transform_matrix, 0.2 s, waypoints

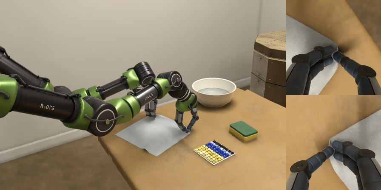R 767 -21 17, 2 0 -100, -99 13 -2, 0, tips 0 -8 146, 12 6 146, -12 7 146. L 707 165 17, 1 1 -100, 73 68 2, 0, tips 0 8 146, 12 -7 147, -12 -7 147. Camera 178 -860 656, 39 82 -43, 89 -46 -7
right matrix: -0.134 -0.991 0.017 0.767 -0.991 0.134 -0.001 -0.021 -0.002 -0.017 -1.000 0.017; gripper: 0.000; thumb: 0.000 -0.008 0.146; index: 0.012 0.006 0.146; middle: -0.012 0.007 0.146
left matrix: -0.679 0.734 0.011 0.707 0.734 0.679 0.011 0.165 0.001 0.015 -1.000 0.017; gripper: 0.000; thumb: 0.000 0.008 0.146; index: 0.012 -0.007 0.147; middle: -0.012 -0.007 0.147

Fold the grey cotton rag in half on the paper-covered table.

right matrix: -0.134 -0.991 0.011 0.766 -0.991 0.134 -0.001 -0.020 0.000 -0.011 -1.000 0.013; thumb: 0.000 -0.002 0.146; index: 0.012 0.002 0.146; middle: -0.012 0.002 0.146
left matrix: -0.679 0.734 0.006 0.707 0.734 0.679 0.009 0.164 0.003 0.010 -1.000 0.013; thumb: 0.000 0.002 0.146; index: 0.012 -0.001 0.147; middle: -0.012 -0.001 0.147
